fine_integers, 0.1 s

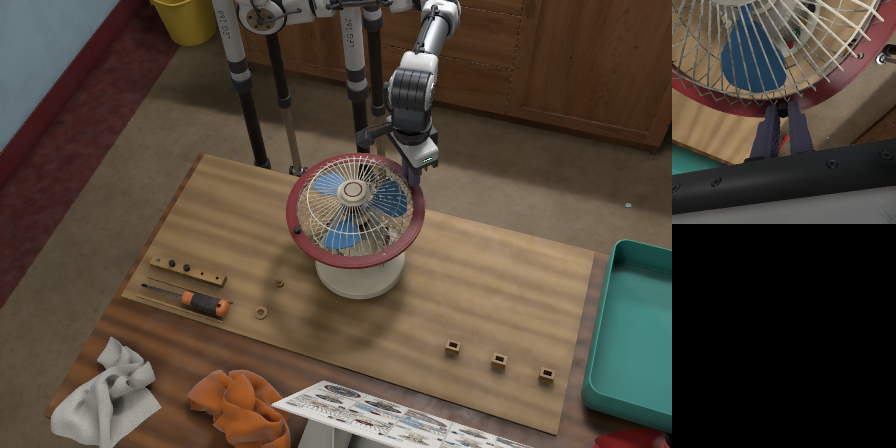R 589 359 220, 1 1 -100, -81 -59 -1, 11. Base. Camera 1413 461 1297, -54 -17 -83, -19 98 -8
58897,35862,22033,-27887,14260,-91,1138,0,0,0

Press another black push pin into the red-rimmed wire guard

58663,36074,21833,-27943,14306,-48,37,-14,-6,1
